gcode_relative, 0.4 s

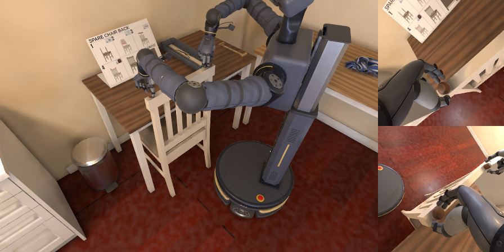R 394 -80 970, -1 -20 -98, 4 98 -20, 38, tips 15 20 124, 24 73 125, 6 73 125, -10 40 66, -22 39 59. L 559 261 971, -17 12 -98, -81 55 21, 38, tips 15 -20 124, 24 -74 126, 6 -73 125, -10 -40 66, -21 -40 59. Base. Camera 52 943 1641, 28 -61 -74, -92 -40 -2

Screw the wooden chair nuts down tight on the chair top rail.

T1 G91 G1 X-0.5 Y-0.5 Z-0.3 A0.1 B0.1 C46.7 S38.0
T2 G91 G1 X0.0 Y1.3 Z-0.5 A-0.1 B0.0 C44.6 S37.6
